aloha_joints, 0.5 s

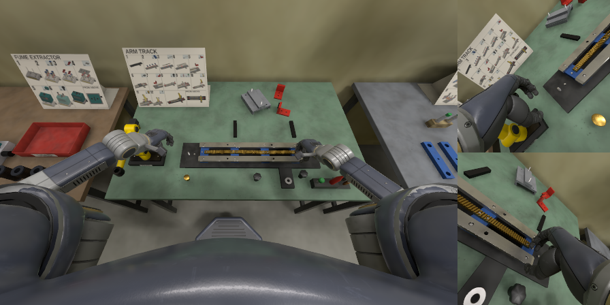R joints 90 58 -119 97 30 -39 37, 433 -328 76, -1 -1 -100, 100 0 -1, 37, tips 15 21 124, 24 72 125, 6 72 126, -10 40 66, -21 39 59. L joints 81 67 -116 106 42 -39 30, 440 269 133, 0 -1 -100, -97 25 0, 37, tips 15 -21 125, 24 -72 125, 6 -73 125, -10 -40 66, -22 -39 59. Torso joints 754. Base. Head 0 62. Camera 94 2 746, 47 0 -88, 0 -100 0
[1.420, 1.175, -2.028, 1.848, 0.725, -0.689, 0.529, 0.38, 0.015, -0.021, 0.125, 0.024, -0.072, 0.125, 0.006, -0.073, 0.125, -0.010, -0.040, 0.066, -0.022, -0.039, 0.059, 1.565, 1.009, -2.071, 1.700, 0.519, -0.676, 0.639, 0.38, 0.015, 0.021, 0.124, 0.024, 0.072, 0.125, 0.006, 0.072, 0.126, -0.010, 0.040, 0.066, -0.021, 0.039, 0.059, 0.754, 0.000, 0.000, 0.000, 0.000, 1.083]

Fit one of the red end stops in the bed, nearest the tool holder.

[1.417, 1.173, -2.027, 1.847, 0.723, -0.692, 0.531, 0.39, 0.015, -0.020, 0.124, 0.023, -0.072, 0.125, 0.006, -0.072, 0.125, -0.010, -0.040, 0.066, -0.021, -0.039, 0.059, 1.561, 1.011, -2.068, 1.695, 0.525, -0.673, 0.637, 0.39, 0.015, 0.020, 0.124, 0.023, 0.073, 0.125, 0.006, 0.073, 0.126, -0.010, 0.040, 0.066, -0.021, 0.039, 0.059, 0.754, 0.068, -0.061, -0.003, 0.001, 1.081]
